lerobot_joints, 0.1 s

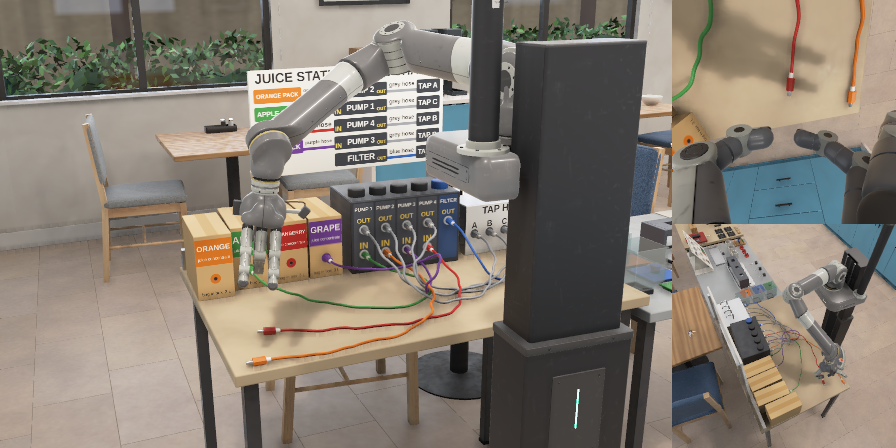R joints -13 81 63 104 -108 65 -70, 326 492 952, 1 14 -99, -98 20 2, 23, tips 0 -24 158, 30 122 159, 0 22 160, -30 125 157. Torso joints 978. Base. Camera -1181 764 1508, 92 -28 -29, -30 -96 -2
{"j1.pos": -12.7, "j2.pos": 80.7, "j3.pos": 63.3, "j4.pos": 103.9, "j5.pos": -108.5, "j6.pos": 64.5, "j7.pos": -70.0, "grip.pos": 15, "thumb_x.pos": 0.0, "thumb_y.pos": -24.4, "thumb_z.pos": 158.2, "index_x.pos": 30.3, "index_y.pos": 122.1, "index_z.pos": 159.4, "middle_x.pos": 0.0, "middle_y.pos": 21.6, "middle_z.pos": 160.2, "ring_x.pos": -30.3, "ring_y.pos": 124.5, "ring_z.pos": 156.8, "t1.pos": 978.2, "forward.pos": 0.0, "left.pos": 0.0, "turn_left.pos": 0.0}

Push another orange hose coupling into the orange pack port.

{"j1.pos": -15.0, "j2.pos": 81.4, "j3.pos": 63.1, "j4.pos": 105.0, "j5.pos": -108.3, "j6.pos": 63.8, "j7.pos": -74.8, "grip.pos": 15, "thumb_x.pos": 0.0, "thumb_y.pos": -24.1, "thumb_z.pos": 158.1, "index_x.pos": 30.3, "index_y.pos": 125.7, "index_z.pos": 155.7, "middle_x.pos": 0.0, "middle_y.pos": 21.8, "middle_z.pos": 160.4, "ring_x.pos": -30.3, "ring_y.pos": 124.2, "ring_z.pos": 157.2, "t1.pos": 979.4, "forward.pos": -0.1, "left.pos": 0.0, "turn_left.pos": 0.0}
